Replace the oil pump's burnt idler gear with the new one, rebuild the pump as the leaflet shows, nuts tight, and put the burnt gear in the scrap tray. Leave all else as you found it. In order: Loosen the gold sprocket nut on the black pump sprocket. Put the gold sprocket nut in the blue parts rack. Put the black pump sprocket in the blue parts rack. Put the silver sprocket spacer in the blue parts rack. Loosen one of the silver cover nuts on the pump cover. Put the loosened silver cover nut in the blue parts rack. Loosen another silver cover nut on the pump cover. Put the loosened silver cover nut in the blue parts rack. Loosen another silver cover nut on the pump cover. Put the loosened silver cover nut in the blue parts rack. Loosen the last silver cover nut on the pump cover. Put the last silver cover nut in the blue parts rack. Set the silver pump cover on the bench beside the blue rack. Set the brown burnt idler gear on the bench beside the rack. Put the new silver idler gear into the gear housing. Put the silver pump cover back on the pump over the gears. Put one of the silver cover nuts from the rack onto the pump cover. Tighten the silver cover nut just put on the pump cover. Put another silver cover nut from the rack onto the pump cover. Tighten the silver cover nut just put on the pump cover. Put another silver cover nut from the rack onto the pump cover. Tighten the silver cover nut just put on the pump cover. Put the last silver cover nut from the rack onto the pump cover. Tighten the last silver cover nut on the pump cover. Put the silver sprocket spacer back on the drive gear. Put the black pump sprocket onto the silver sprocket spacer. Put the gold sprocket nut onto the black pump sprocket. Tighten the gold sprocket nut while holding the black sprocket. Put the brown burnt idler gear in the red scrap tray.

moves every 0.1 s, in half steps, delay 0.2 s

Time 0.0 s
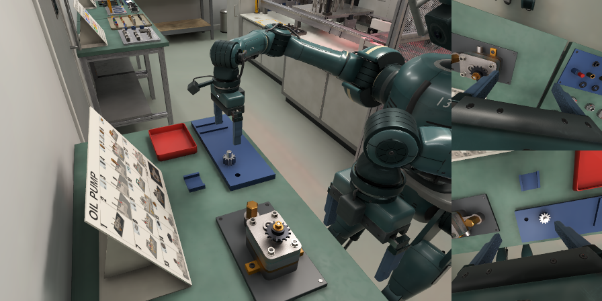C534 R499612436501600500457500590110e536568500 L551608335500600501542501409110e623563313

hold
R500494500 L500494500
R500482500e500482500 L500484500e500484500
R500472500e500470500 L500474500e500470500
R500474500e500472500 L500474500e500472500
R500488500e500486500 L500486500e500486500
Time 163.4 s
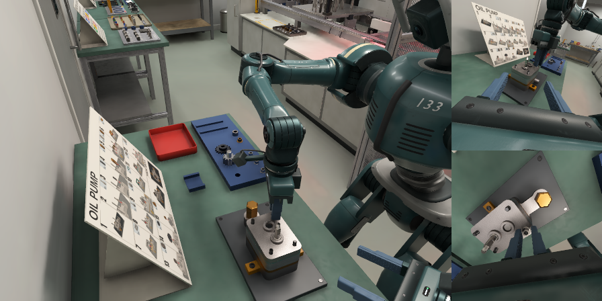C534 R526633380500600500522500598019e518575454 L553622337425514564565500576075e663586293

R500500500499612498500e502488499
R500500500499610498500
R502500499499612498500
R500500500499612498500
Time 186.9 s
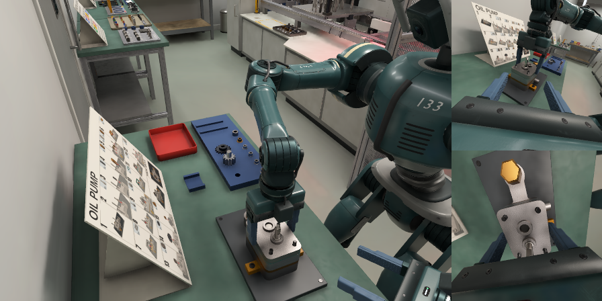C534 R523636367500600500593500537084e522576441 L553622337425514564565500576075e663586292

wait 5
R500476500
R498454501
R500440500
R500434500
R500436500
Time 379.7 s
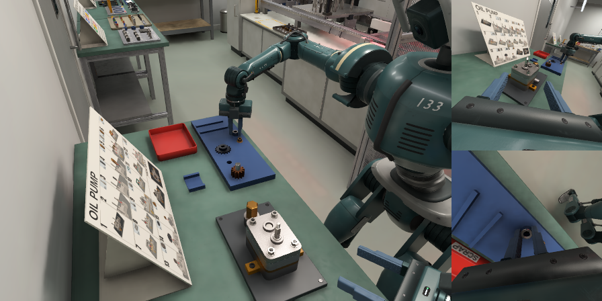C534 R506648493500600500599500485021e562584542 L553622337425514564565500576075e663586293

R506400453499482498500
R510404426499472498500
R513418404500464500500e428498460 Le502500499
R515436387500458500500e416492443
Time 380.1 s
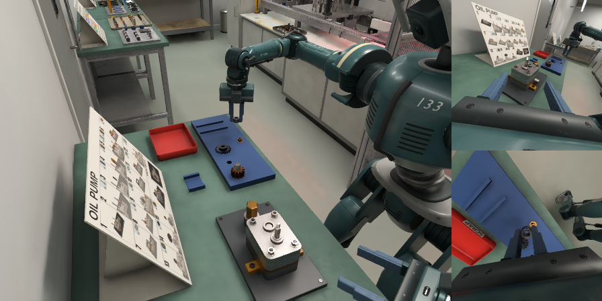C534 R507630486500600499600500495021e559584541 L553622337425514564565500576075e663586293

R517448381500454500500e412488432
R518460376499450498500
R519468373499450498500
R521476372499450498500e424480400
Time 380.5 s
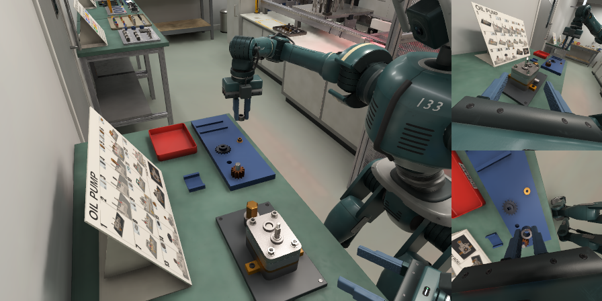C534 R511617461500600500596500529021e542583530 L553622337425514564565500576075e663586293

R520482370498448501500e437468398
R519486369498448501500e449454391
R520490370498450501500e460460390
R520492370498450501500e468476383
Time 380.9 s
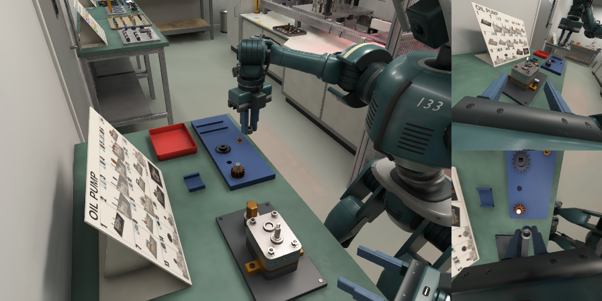C534 R515611433500600500577500564021e525578507 L553622337425514564565500576075e663586293

R520496370497448499500
R519498373499448498500
R520502370500448500500
R518504371498450501500
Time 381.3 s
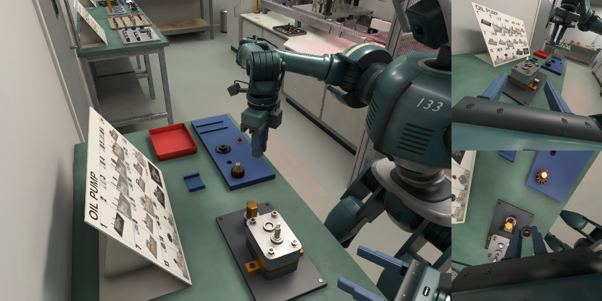C534 R519610405500600501546499589021e517572481 L553622337425514564565500576075e663586293

R517508374497450499500
R516514384497454499500
R516522396498458501500
R510526426498470501500
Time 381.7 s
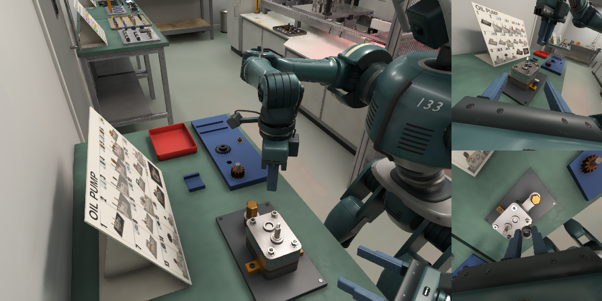C534 R523611376501600501509499600021e519571452 L553622337425514564565500576075e663586293

R505526459498482501500
R499522482
R497518495
R498512501
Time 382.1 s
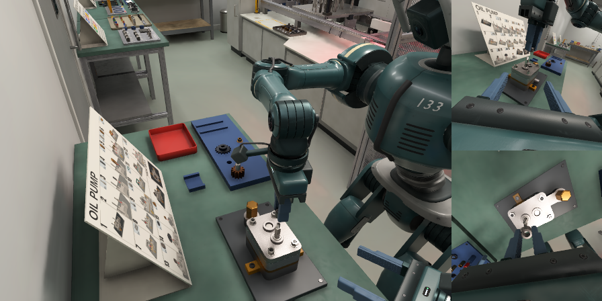C534 R526616362500600501489499599021e525573436 L553622337425514564565500576075e663586293

R498506501
hold
hold
hold
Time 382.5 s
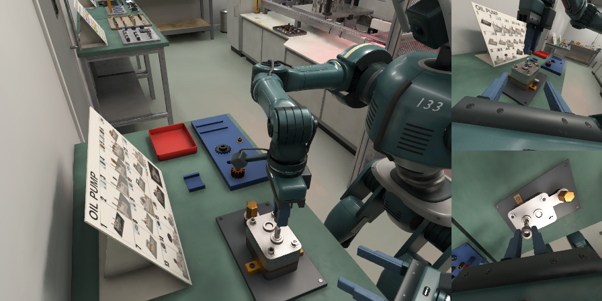C534 R525618362500600500489500599021e525575436 L553622337425514564565500576075e663586293

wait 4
R500512500
R501524502
R498530501
R498528501
R500528500
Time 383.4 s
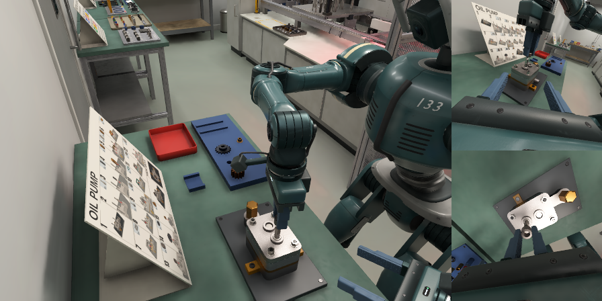C534 R525621362500600500489500599021e524576436 L553622337425514564565500576075e663586293

R500528500
R500526500
R500522500
R500516500
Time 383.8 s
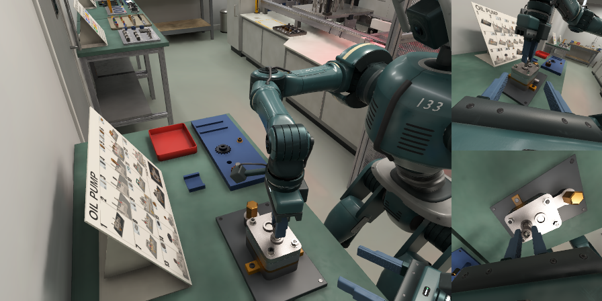C534 R525627362500600500489500599021e524579436 L553622337425514564565500576075e663586293

R500510500
hold
hold
R500502500500500500510
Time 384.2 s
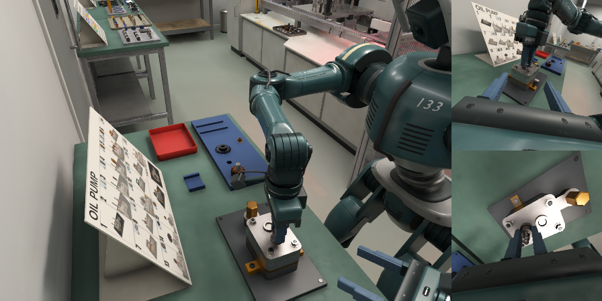C534 R525631362500600500489500599021e524581436 L553622337425514564565500576075e663586293

hold
hold
hold
hold
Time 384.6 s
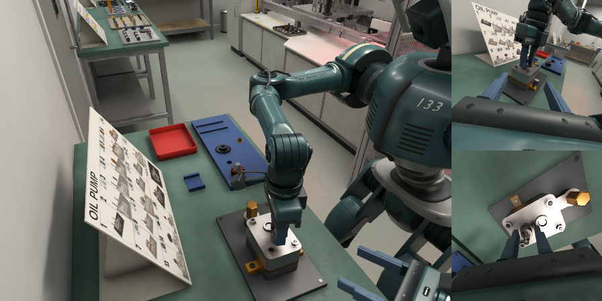C534 R525631362500600500489500599031e524581436 L553622337425514564565500576075e663586293

hold
R500476500
R501452502
R501438502
R498438508
R489450538
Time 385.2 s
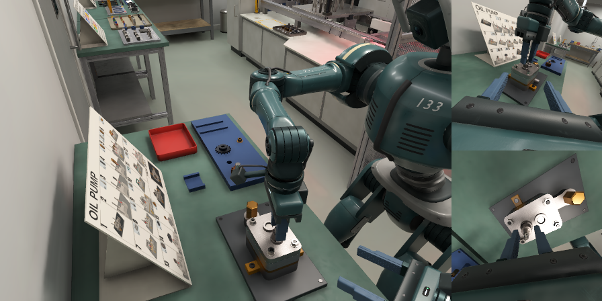C534 R525626362500600500489500599031e524579436 L553622337425514564565500576075e663586293

R479466571500500500503
R470478599
R466486612500502500500
R464492620
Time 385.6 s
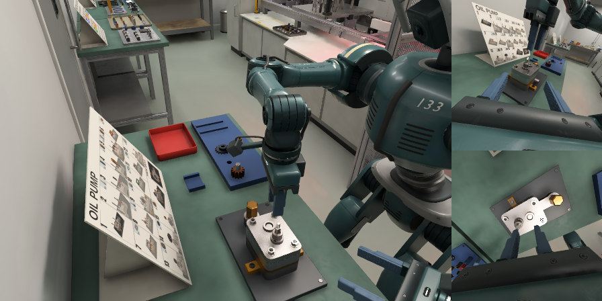C534 R523615371500600500489500599034e521573444 L553622337425514564565500576075e663586293

R464498622
R465500624
R465504624502502499503
R464508625e517508614
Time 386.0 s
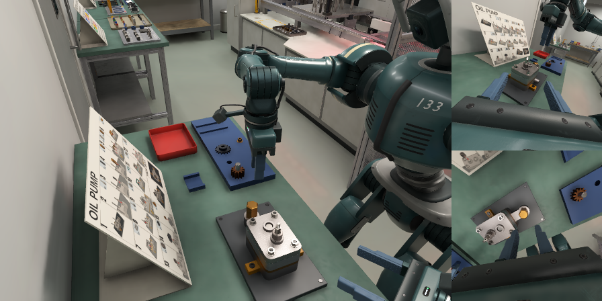C534 R515613400500600499490501599034e516575476 L553622337425514564565500576075e663586293

R464510622
R464514622
R464518622503502501500
R465524620
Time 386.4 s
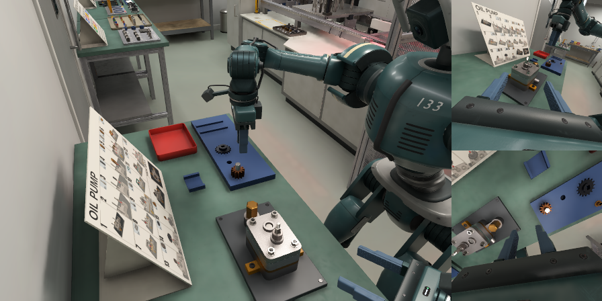C534 R508614424500600499491501600037e520577496 L553622337425514564565500576075e663586293

R467534619501502502503
R469546613
R473558604502500499500
R477572583
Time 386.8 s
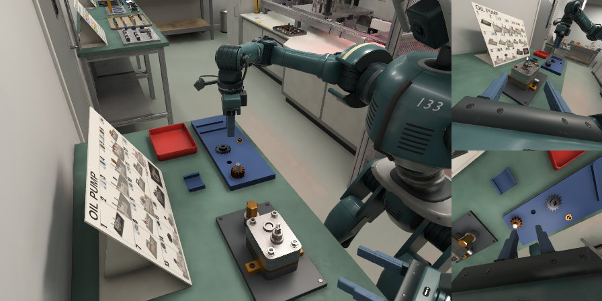C534 R501620450500600499492501600037e530582517 L553622337425514564565500576075e663586293

R483578557
R491566530
R497548511
R499530503
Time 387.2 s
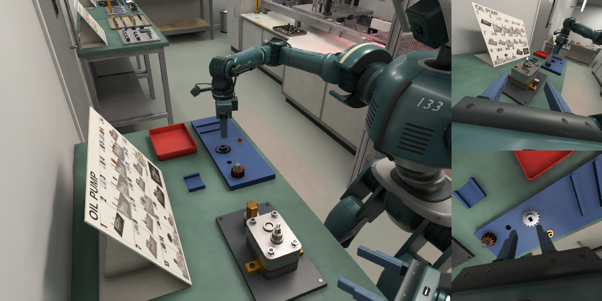C534 R496635469501600499492501600040e540586528 L553622337425514564565500576075e663586293

R500516500
R500508500
R500506500
hold
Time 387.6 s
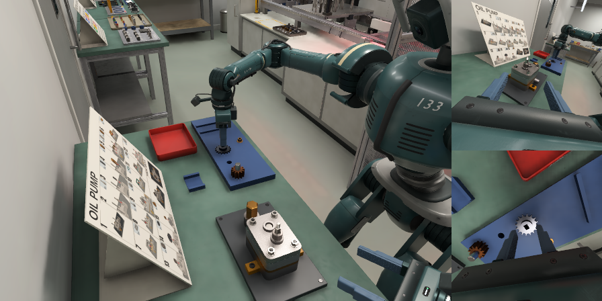C534 R496642470500600499492501600040e541588529 L553622337425514564565500576075e663586293

hold
hold
R499514498501500502500e496494497
R497526499
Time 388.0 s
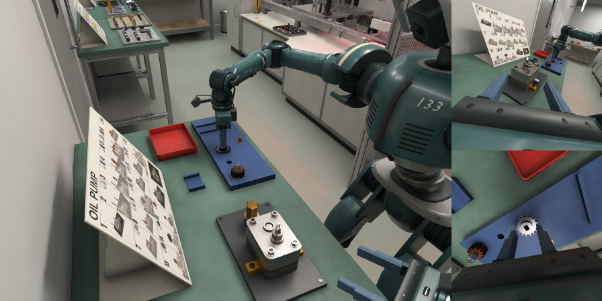C534 R496643470500600499492501600040e541588529 L553622337425514564565500576075e663586293

R498524501
R501518502
R500510500
R500506500
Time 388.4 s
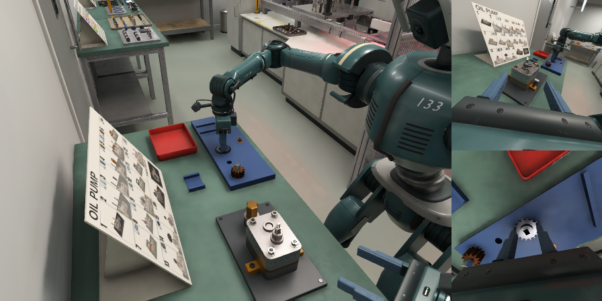C534 R495648470500600500492500600040e541588529 L553622337425514564565500576075e663586293

hold
hold
R500500500500500500478
hold
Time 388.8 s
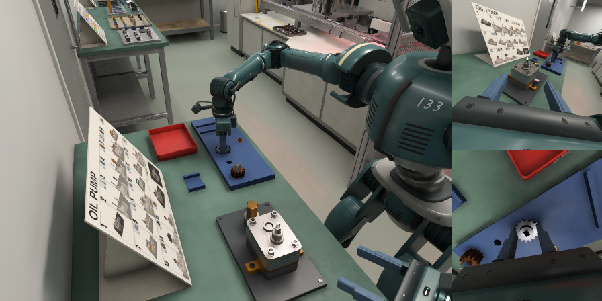C534 R495649470500600500492500600040e541588529 L553622337425514564565500576075e663586293

hold
hold
hold
hold
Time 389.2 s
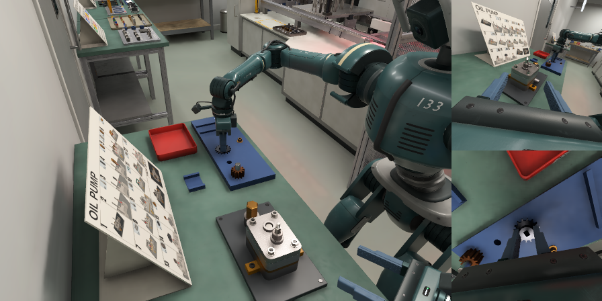C534 R495649470500600500492500600027e541588529 L553622337425514564565500576075e663586293

R501476497
R502448495
R506418481
R511398462
R517400436
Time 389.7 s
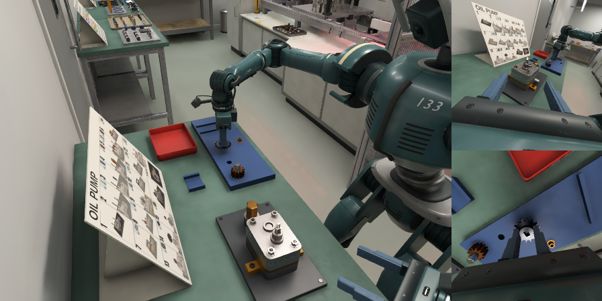C534 R496641469500600500492500600027e541587529 L553622337425514564565500576075e663586293

R524414414
R528430398499498498500
R531444390e447474424
R532458384e449470412
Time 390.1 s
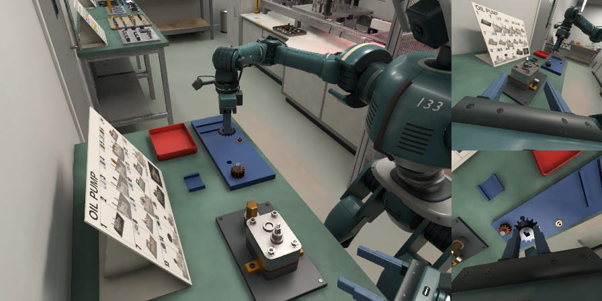C534 R500621454499600500491499600027e533583521 L553622337425514564565500576075e663586293

R533468381e454472404
R534476379e464462401
R534482379497498499500e474460403
R535486380
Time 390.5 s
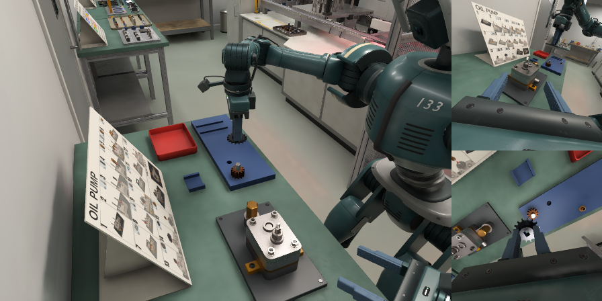C534 R507612428500600501491499600027e522577501 L553622337425514564565500576075e663586293

R535492380
R533496377
R535498376
R536502378497498499500
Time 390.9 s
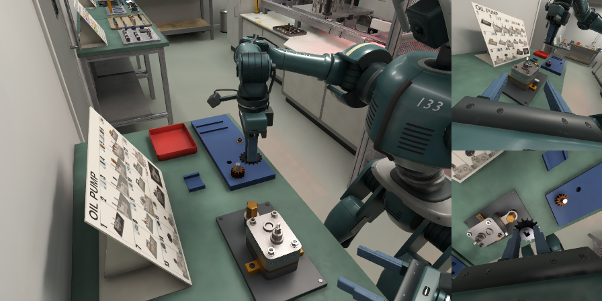C534 R514609401500600501490499600027e517570477 L553622337425514564565500576075e663586293

R535508380
R530514392
R526520406
R517524436
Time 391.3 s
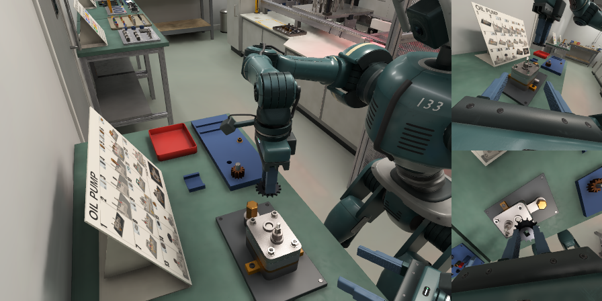C534 R522610375500600500490500599027e520569451 L553622337425514564565500576075e663586293

R509526466500498500500
R501522486
R498516496
R498510501
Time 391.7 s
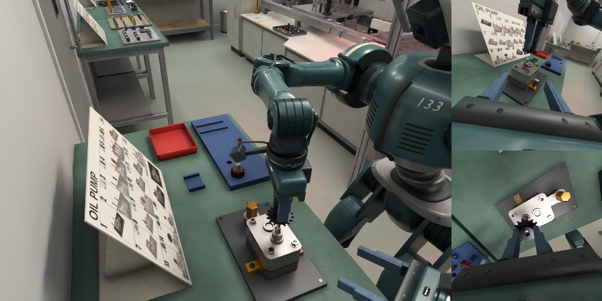C534 R525615362500600501489499599027e525571436 L553622337425514564565500576075e663586293

hold
R500502500
hold
hold
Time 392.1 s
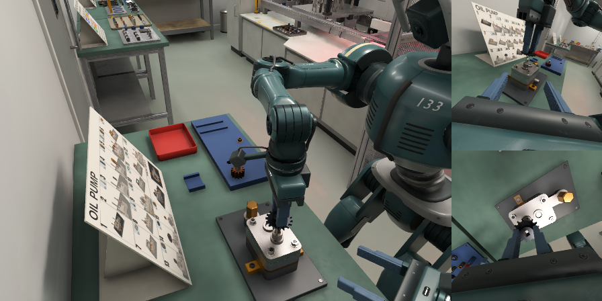C534 R525617362500600500489500599027e525572436 L553622337425514564565500576075e663586293

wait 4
R501510502
R501522502500502500500
R500528500
R500526500
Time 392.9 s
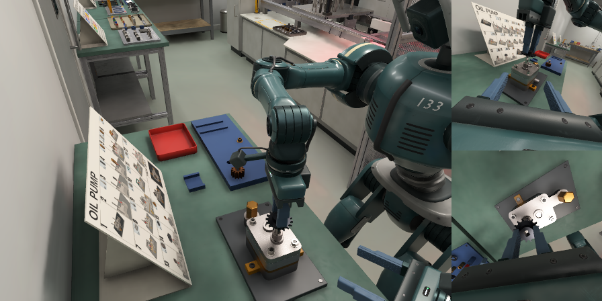C534 R525618362500600500489500599027e525573436 L553622337425514564565500576075e663586293

R498522501
R498520501
R500514500
R500508500
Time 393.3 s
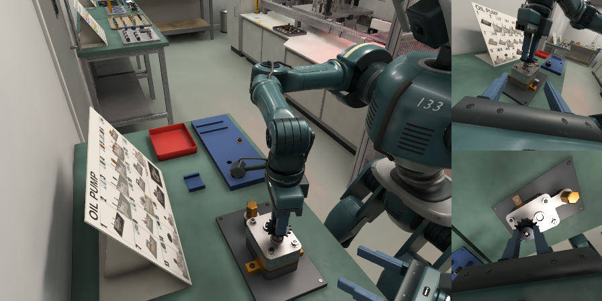C534 R525625362500600500490500599027e524576436 L553622337425514564565500576075e663586293

hold
hold
hold
hold
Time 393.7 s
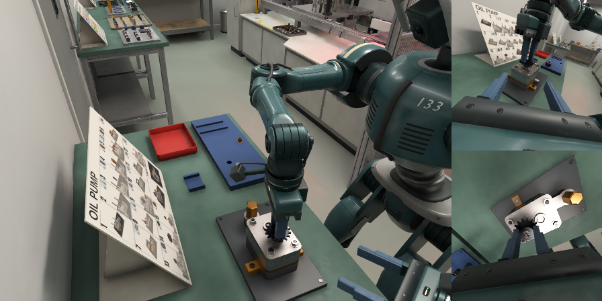C534 R525626362500600500490500599027e524577436 L553622337425514564565500576075e663586293

R500502500500500500510
hold
hold
hold
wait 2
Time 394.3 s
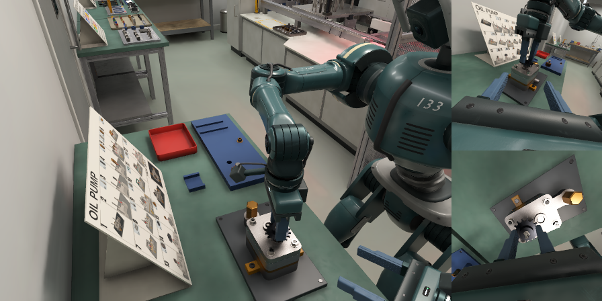C534 R525626362500600500490500599037e524577436 L553622337425514564565500576075e663586293

R500476500
R499454503
R499450514
R496456534500500500497
R490466569
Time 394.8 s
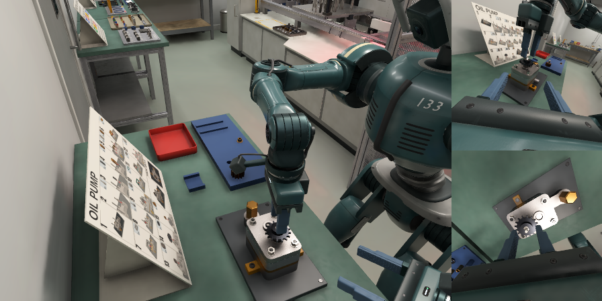C534 R525620363500600500490500599037e524574436 L553622337425514564565500576075e663586293

R485476602500500500500
R483486619e471492617
R483492626500500500500e480492625
R484496628e489506625
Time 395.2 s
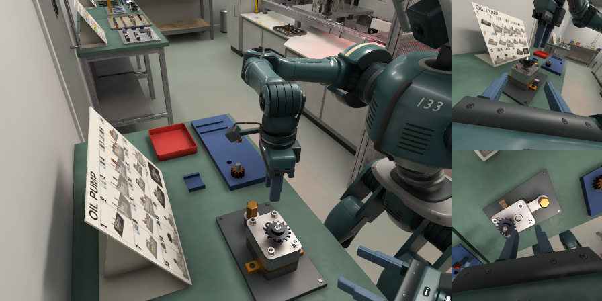C534 R523613380500600500490500599034e519571451 L553622337425514564565500576075e663586293

R483500630502500499496e500510628
R483502630
R483504630
R483508630
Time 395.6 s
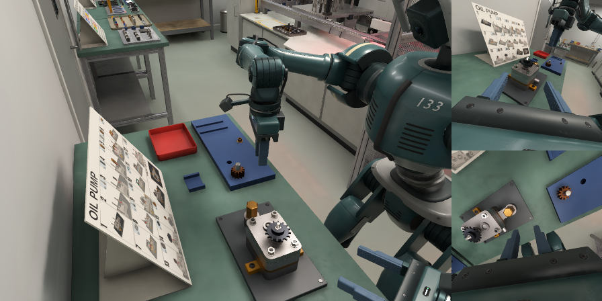C534 R519613409500600499490501599030e517571479 L553622337425514564565500576075e663586293

R482512629503500501496
R483516630
R484520630
R484526628
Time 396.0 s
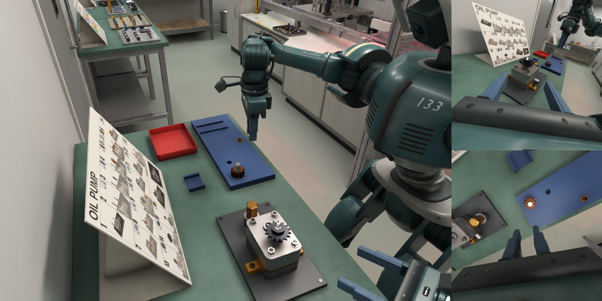C534 R516614437500600499489501599026e524575506 L553622337425514564565500576075e663586293

R484534625503500501497
R485546622
R486560612
R490574590502500499500
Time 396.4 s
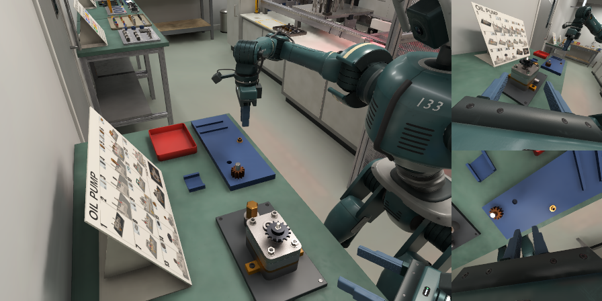C534 R513621465500600499489501599023e541581529 L553622337425514564565500576075e663586293

R492578564
R494566535503500501500
R499550514
R499530503
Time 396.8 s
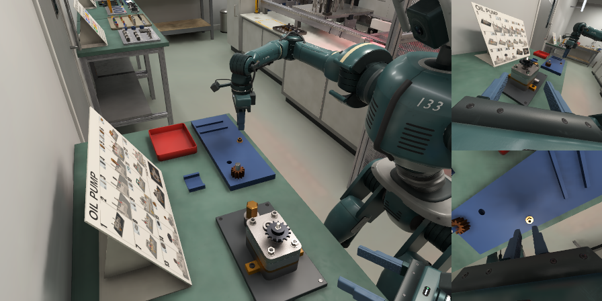C534 R511637482500600499489501599023e557584540 L553622337425514564565500576075e663586293

R500518500
R500510500
R500506500
hold
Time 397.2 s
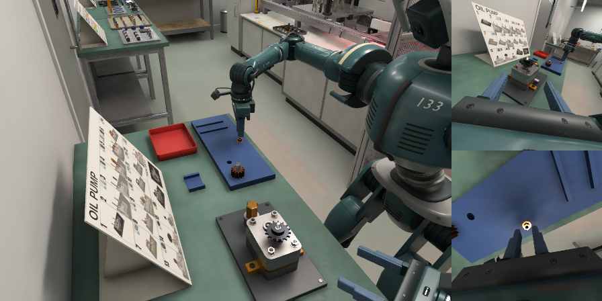C534 R511643483500600500489500599023e558585541 L553622337425514564565500576075e663586293

hold
hold
R500514500
R500528500
R500526500
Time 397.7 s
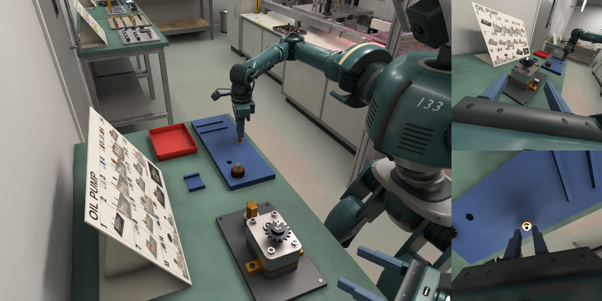C534 R511644483500600500489500599023e558585541 L553622337425514564565500576075e663586293

R500518500
R500510500
R500506500
hold
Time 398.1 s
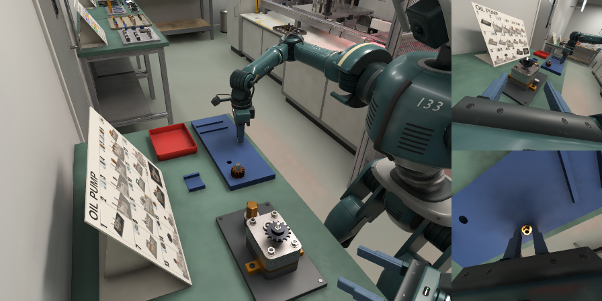C534 R511649483500600500490500599023e557586540 L553622337425514564565500576075e663586293

hold
R500500500500500500483
hold
hold
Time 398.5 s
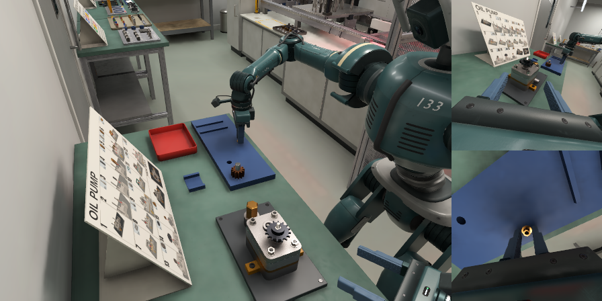C534 R511650483500600500490500599023e557586540 L553622337425514564565500576075e663586293

hold
hold
hold
R499474498
R501444493500498500500
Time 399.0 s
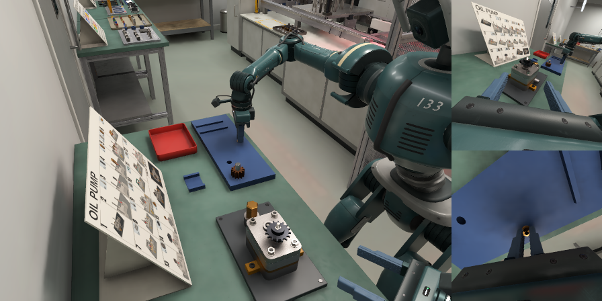C534 R511650483500600500490500599012e557586540 L553622337425514564565500576075e663586293

R503414476500494500500
R505398451499488498500
R509402424499482498500e440484462 Le502500499
R512414402500476500500e422478445
